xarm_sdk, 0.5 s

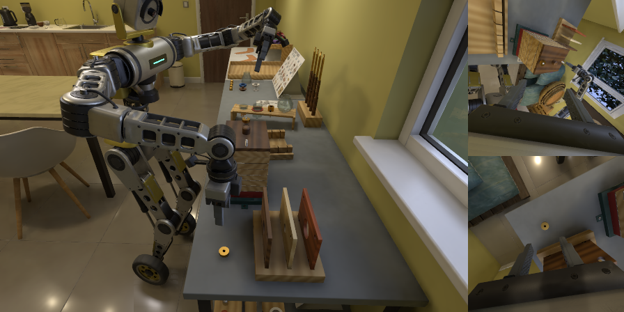R 495 -408 170, -1 1 -100, -6 100 1, 53. L 456 155 409, -3 -74 -68, 34 -64 69, 75. Base. Camera 662 -854 653, -24 80 -55, 96 29 0
right.set_servo_cartesian([495.3, -408.0, 169.7, 179.4, -0.5, -176.6])
right.set_gripper_position(406)
left.set_servo_cartesian([456.5, 154.9, 408.9, 134.5, 15.5, 12.3])
left.set_gripper_position(583)
base.move(0.0, 0.0, 0.0)

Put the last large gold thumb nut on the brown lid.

right.set_servo_cartesian([494.5, -407.8, 72.7, 179.3, -0.4, -164.7])
right.set_gripper_position(410)
left.set_servo_cartesian([456.5, 154.7, 409.1, 134.5, 15.5, 12.3])
base.move(-0.1, -0.1, 0.0)
